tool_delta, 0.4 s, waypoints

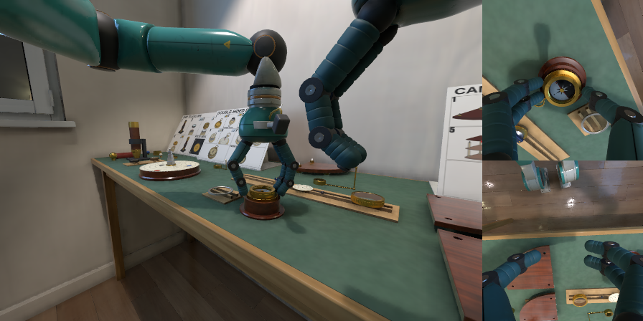R 108 21 106, 0 100 0, -74 0 67, 57, tips 0 -38 136, 12 37 137, -12 37 137. L 40 107 330, -1 100 -1, -98 -1 -18, 54, tips 0 36 145, 12 -35 146, -12 -35 146. Base. Camera 154, 0 17 99, 100 0 0

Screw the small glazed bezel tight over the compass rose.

R500500500500500500499t500500500i500500501m500500501 L500499499501500416501t500500500i500500500m500500500
